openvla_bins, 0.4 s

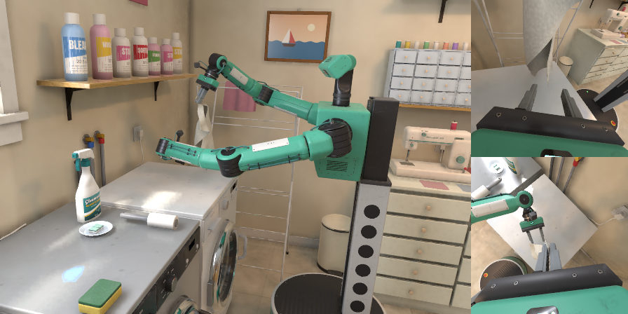R -179 -272 1687, -46 89 8, -64 -39 66, 4. L -194 14 1718, 57 27 78, 75 21 -63, 50. Camera 603, 4 -96 -27

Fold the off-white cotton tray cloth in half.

128 128 128 128 128 128 15 147 125 150 128 128 128 116
